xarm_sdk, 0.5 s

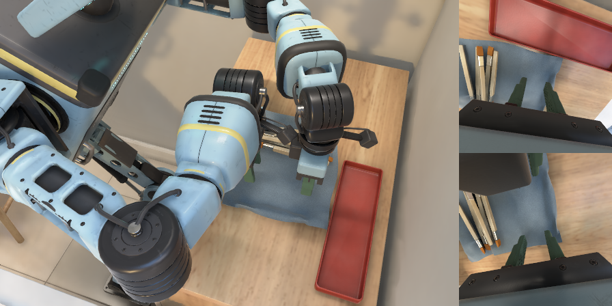R 441 -74 73, 15 0 -99, -1 -100 0, 37. L 555 -76 73, 1 0 -100, -1 -100 0, 36. Base. Camera 538 -565 771, -17 58 -79, 96 27 -1
right.set_servo_cartesian([441.0, -74.5, 72.9, 179.9, -8.4, -0.4])
right.set_gripper_position(289)
left.set_servo_cartesian([555.3, -75.8, 73.1, -179.8, -0.7, -0.5])
left.set_gripper_position(277)
base.move(0.0, 0.0, 0.0)

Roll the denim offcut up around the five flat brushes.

right.set_servo_cartesian([441.8, 7.5, 85.3, 179.3, -6.5, -0.3])
right.set_gripper_position(273)
left.set_servo_cartesian([558.8, 4.5, 85.2, -180.6, 1.6, -0.5])
